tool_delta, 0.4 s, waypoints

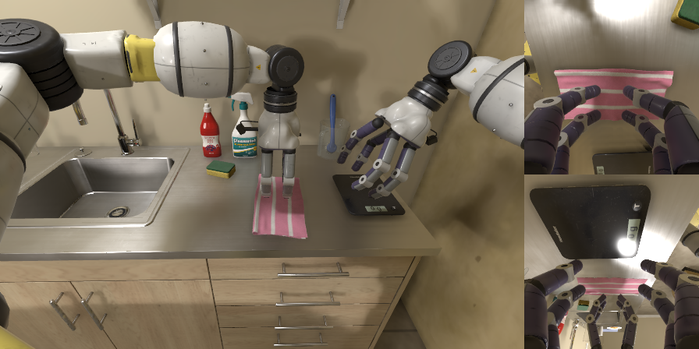R 285 386 614, -48 88 0, 0 0 -100, 119, tips 30 -72 235, 29 73 235, -29 72 235, -29 -72 235. L 45 427 616, 0 100 0, 6 0 100, 45, tips 30 35 235, 29 -35 235, -29 -35 235, -29 35 235. Camera 1408, 0 54 84, 100 0 0

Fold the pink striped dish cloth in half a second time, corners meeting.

R500500500500500500499t500500500i500500501m500500500r500500500 L500501545500500502500t500500500i500500500m500500500r500500500
